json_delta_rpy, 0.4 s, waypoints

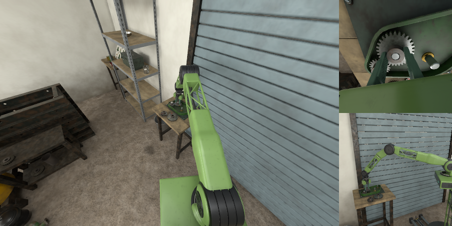R 1075 -10 49, 0 0 -100, -64 -77 0, 39. Base. Head -5 46. Camera 21 188 977, 69 -6 -72, -9 -100 0

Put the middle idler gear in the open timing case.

{"arm": {"position": {"x": 0.2, "y": 0.0, "z": -1.5}, "rotation": {"roll": 0.0, "pitch": 0.1, "yaw": 0.1}, "grip": 0.00}, "base": {"forward": -0.1, "left": 0.2, "turn_left": 0.0}, "head": {"pan": 0.7, "tilt": 0.0}}
